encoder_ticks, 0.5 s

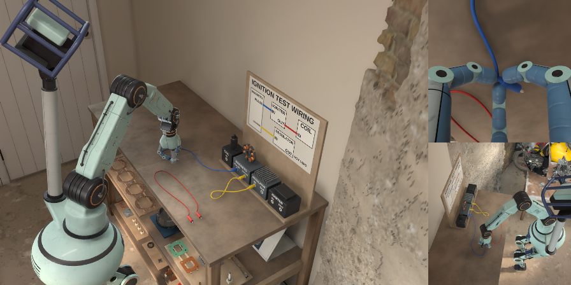R joints -27 29 102 -6 40 74, 427 225 19, 0 0 -100, 73 -68 0, 10, tips 0 -12 132, 11 6 133, -12 6 133. Torso joints 244. Base. Camera -294 -1181 1258, 46 67 -59, 83 -56 1
1746,2383,3210,1977,2505,2890,10,0,-12,132,11,6,133,-12,6,133,244,0,0,2048

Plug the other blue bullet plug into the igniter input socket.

1749,2372,3211,1979,2515,2885,0,0,-9,130,6,3,130,-6,4,129,244,0,0,2048
